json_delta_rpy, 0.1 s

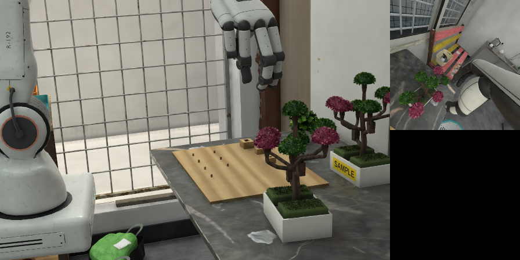R 552 -76 335, 3 1 -100, 26 -96 -1, 60, tips 21 26 177, 34 107 178, 9 108 178, -14 57 93, -30 55 85. Base. Camera 289 -1169 544, 11 96 -27, 99 -13 -6

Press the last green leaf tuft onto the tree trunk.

{"arm": {"position": {"x": -9.8, "y": 1.4, "z": 1.9}}}
